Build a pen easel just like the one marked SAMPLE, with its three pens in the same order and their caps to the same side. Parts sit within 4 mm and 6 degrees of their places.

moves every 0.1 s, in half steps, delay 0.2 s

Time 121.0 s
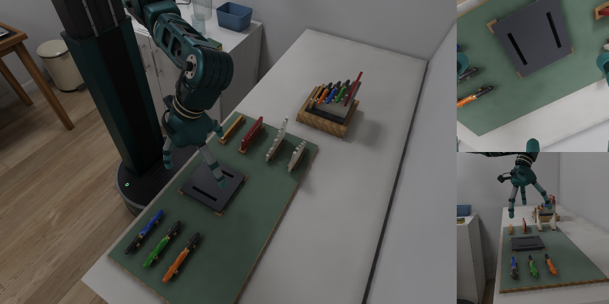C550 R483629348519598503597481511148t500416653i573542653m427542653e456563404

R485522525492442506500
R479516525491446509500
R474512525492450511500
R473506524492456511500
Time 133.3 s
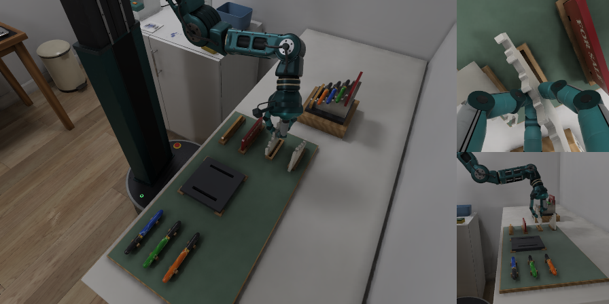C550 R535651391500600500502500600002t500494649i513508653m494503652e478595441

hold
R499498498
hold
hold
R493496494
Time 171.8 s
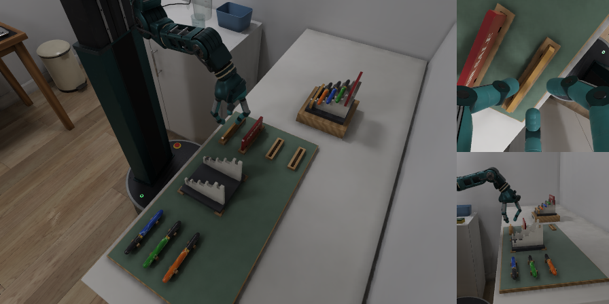C550 R498655411500600500413500550037t500473653i523513652m477513652e436603465

hold
hold
R500508500t500501500m501500500
R501516502
R501522502t500504499i496497499m505497499
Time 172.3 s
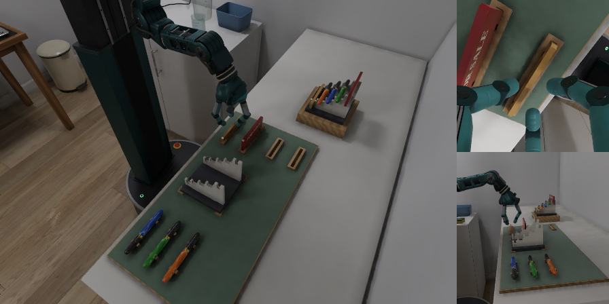C550 R499657412500600500415500552037t500473653i523513652m477513652e435603466

R501526502t500501500i499499500m501499500
R500530504t500503499i497498499m503498499
R500528504t500499500i501500500m499500500
R500522504t500500501
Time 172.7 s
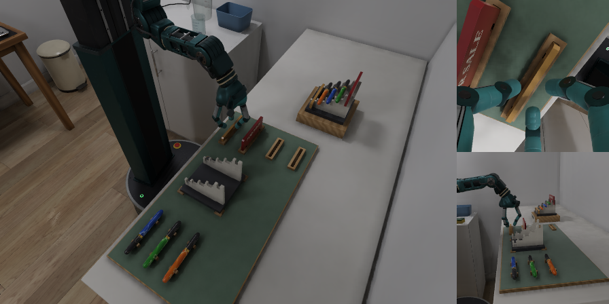C550 R499661412500600500415500552031t500476652i521512652m480512652e435603466

R499516503t500499501i501500501
hold
hold
hold
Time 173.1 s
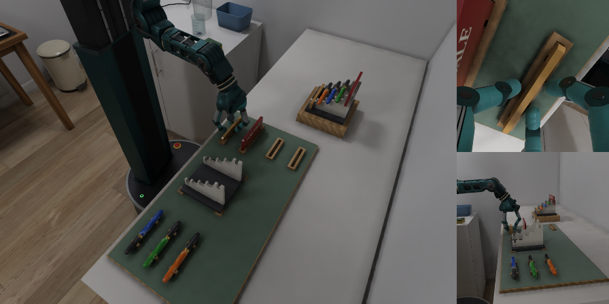C550 R499666413500600500415500552032t500476653i521512652m479512652e435602466

Rt500506500i496497500m503498501
hold
Rt500501500i495497500m504498500
R500502500i495497499m506497499
Ri494497499m506497499
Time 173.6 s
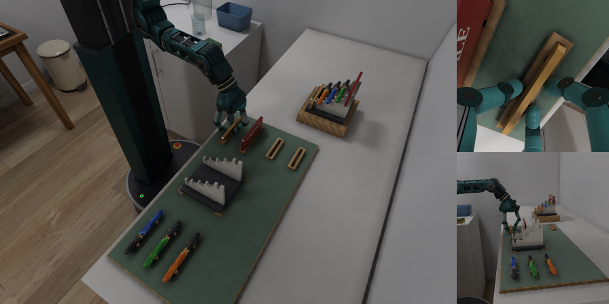C550 R499666413500600500415501552029t500478654i520511653m480511653e435602466

Ri494497499m505497499
Rt500501499i499499499m506497499
Rm506497499
Rm506496499
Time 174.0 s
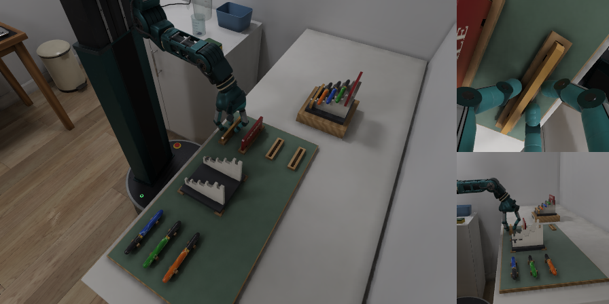C550 R499666413500600500415500552025t500476653i517510653m484509654e435602466

Rm504498499
Rt500505498i495497498m507496496
Rt500509496i490494495m512493493
Rt500512495i486492493m516491491
hold
Rt500508497
hold
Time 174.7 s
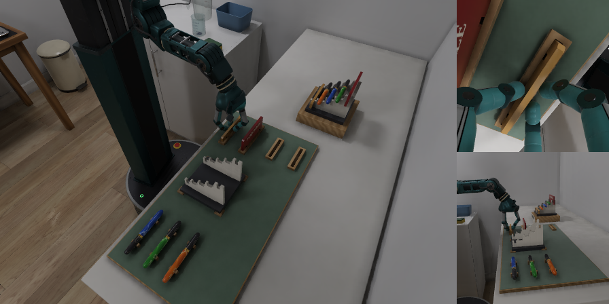C550 R499666413500600500415500552019t500480651i515508652m486508653e434602466

hold
Rt500507497i490494494m512493493
Rt500503499i497498497m504497496
Rt500498501i504503500m496502499
Rt500496501i507504501m493504500
Rt500495502i508504502m492505501
Rt500494502i505503501m493504501
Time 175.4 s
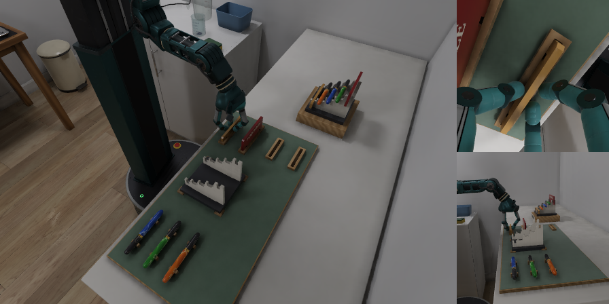C550 R499666413500600500415500552019t500480651i515508651m486508652e434602466

R502500499t500495501i502501500m498501500
R500494500t500498501
R500492500t500501500
hold
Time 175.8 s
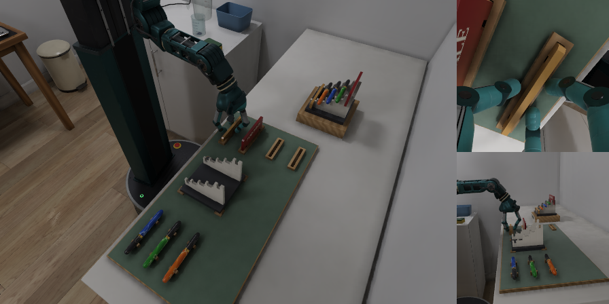C550 R499667413500600500415500552034t500475653i521512652m478513652e435603466

R500500500501500502500
hold
hold
Rt500506500i496498500m504498500
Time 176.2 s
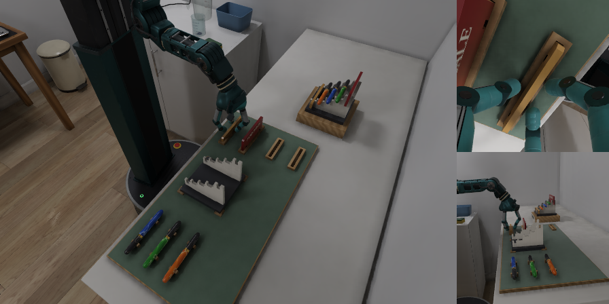C550 R499665413500600500415500552033t500475653i521512652m478512652e435603466

hold
Rt500506500i496498500m504498500
Rt500506500i501500500m504498500
Rt500505500m505497500
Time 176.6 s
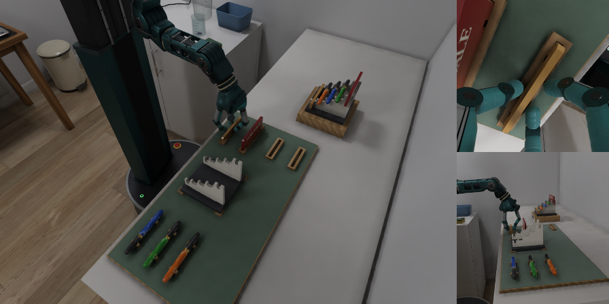C550 R499666413500600500415500552027t500480653i519511652m481511652e435603466

Rt500506500
Rt500504498i496498499m504498498
Rt500508496i491495497m509495495
Rt500512494i486492494m514492492
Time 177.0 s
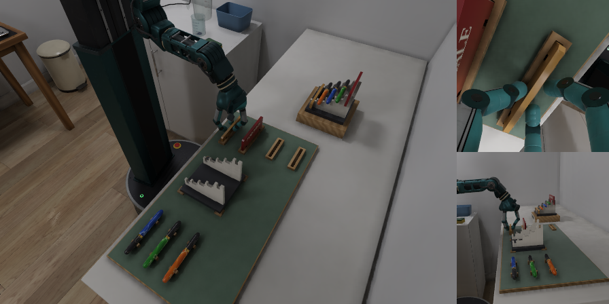C550 R499665413500600500415500552024t500483654i520511652m482510654e435602466

Rt500513494i488493494m516491492
Ri493496496
hold
hold
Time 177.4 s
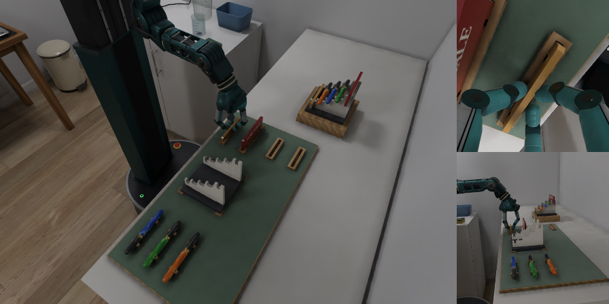C550 R499665413500600500414500552015t500483653i509505648m482510653e435603466

R502500499
R502498499
R502496499
R503494501
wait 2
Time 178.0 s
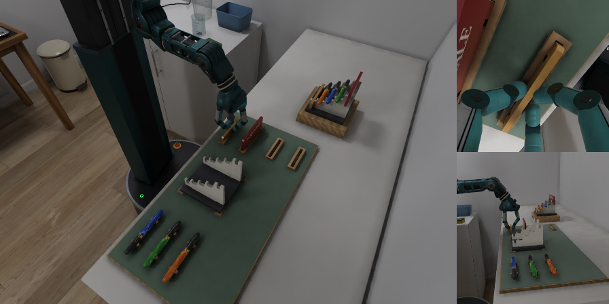C550 R499665413499600500415499552014t500483653i508505648m482510653e435603466

Rt500511494i499499499m514492492
Rt500504496i504502501m507496495
Rt500496498i511506504m499500498
Rt500493499i512507504m496502499
Rt500491501i511506504
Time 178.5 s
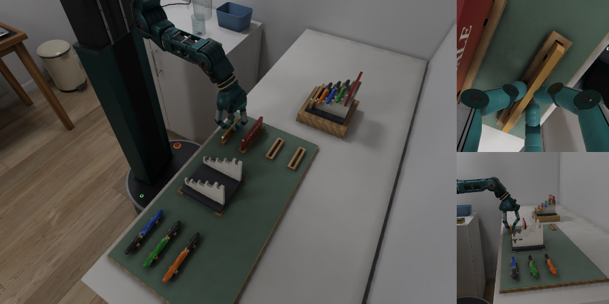C550 R499665413499600500415499552015t500483653i509505648m483510653e435603466

Rt500495501i505503502
Rt500499501
hold
hold
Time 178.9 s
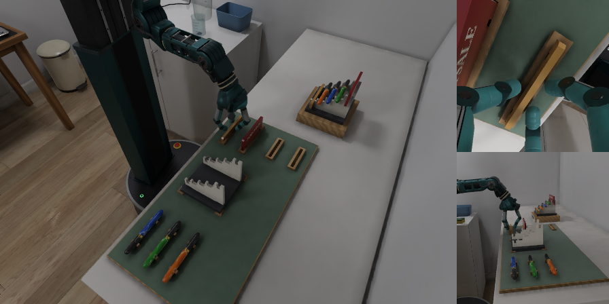C550 R499665413500600500415500552032t500475652i521512653m479512652e435602466

hold
R499500498t500503500i497498500m502499501
Rt500504498i496498498m503498499
R501500497t500507497i492495496m507496497
Rt500505500i496498500m504498500
Rt500502501
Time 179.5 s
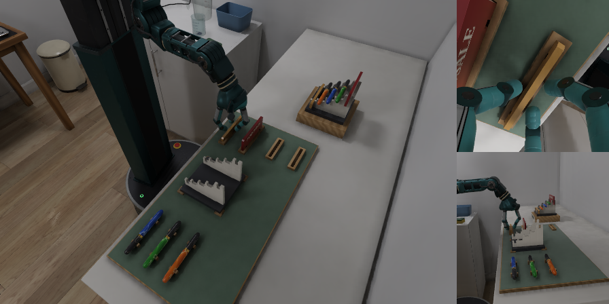C550 R499665413500600500415500552028t500478652i519511652m480511652e435603465

Rt500502502i499500502m501499502
Rt500503501i497498501m503498501
Rt500503499i496498498m504498498
Rt500502500i498499500m502499500
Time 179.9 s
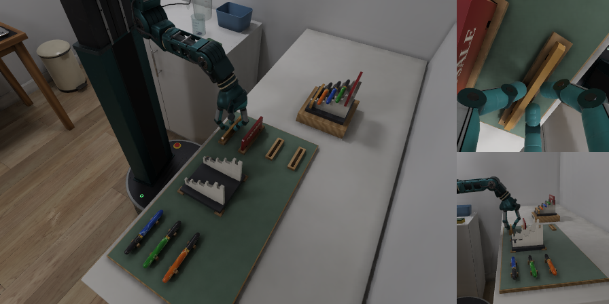C550 R499665413500600500415500552019t500483652i516509652m484509653e435603465

Rt500503498i497498498m504498498
Rt500507497i494496497m507496497
Rt500508497i492495496m508495496
Rt500507497i493496497m506496497
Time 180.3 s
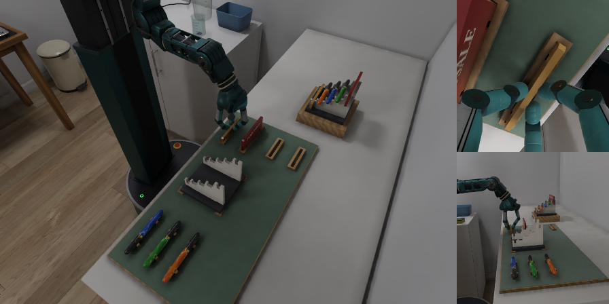C550 R499665413500600500415500552014t500485653i513507652m487508652e435603465

Rt500506497
Rt500505498i497498498m504498498
Rt500504498i498499499m502499499
Ri499499499m501499499
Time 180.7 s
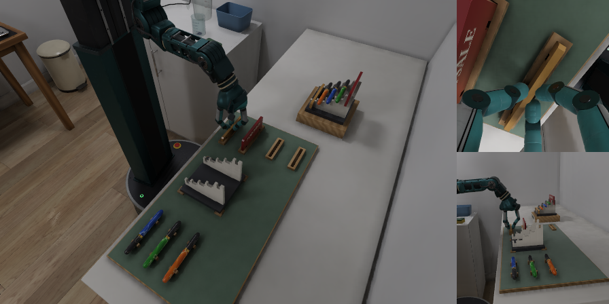C550 R499665413500600500415500552009t500486652i510506651m489506651e435603465

R500498500t500503499
R500496500i499500500
R500492500t500504498i498499499
R500490500m502499499
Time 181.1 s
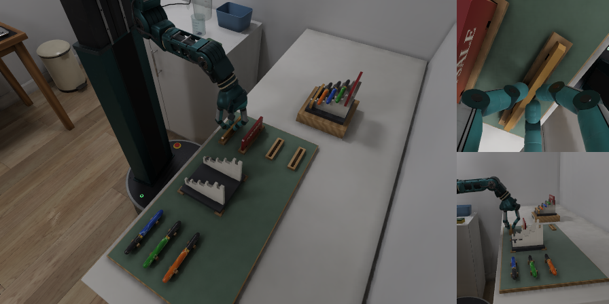C550 R499665413500600500415500552010t500485652i511506651m489506651e435603465

R500490500
R500492500
R500492500t500505498i497498498m503498498
Rm504498498
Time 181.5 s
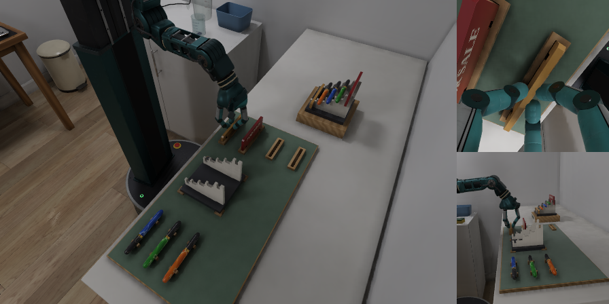C550 R499663413500600500415500552010t500485652i511506651m489506651e435603465

Rt500506498
Ri496498498
Rt500506497m504498498
hold
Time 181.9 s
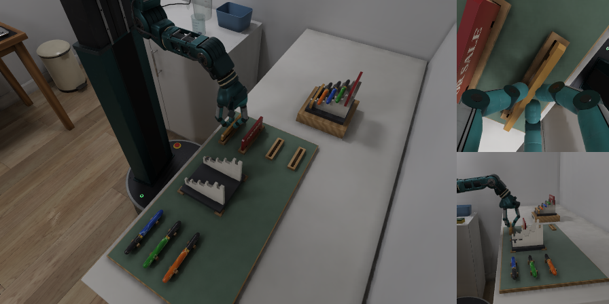C550 R499662413500600500415500552009t500485652i510506651m490506651e435603465

R500498500t500505498i498499499m502499499
R497492495
R494486487499500498500i497498499m503498499
R489478481
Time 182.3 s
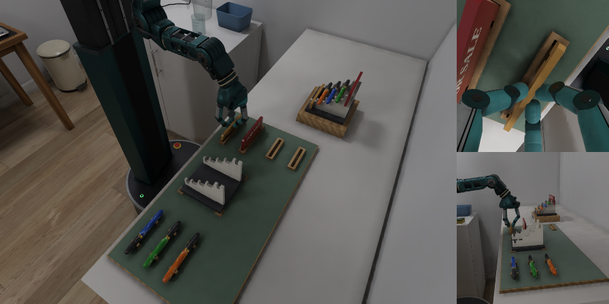C550 R499662413500600500415500552009t500485652i510506651m490506651e435603465

R484472476498500496500
R483466468t500504498i498499499m502499499
R481464465496500497500i499500500m501500500
R479468459496500497500t500503499i501500500m499500500
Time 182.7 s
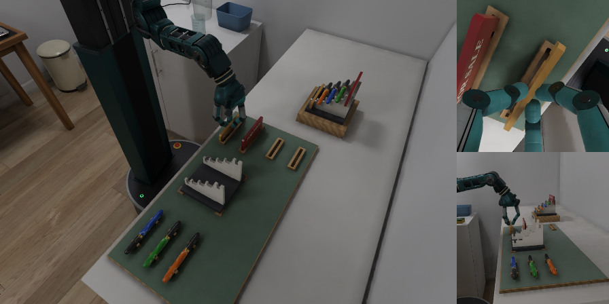C550 R497657409501600499415502552009t500485653i510506651m490506651e435603465

R476474458t500502499
R474484455498500496500
R475492452
R475498452496500497500t500503499i499499500m501499500
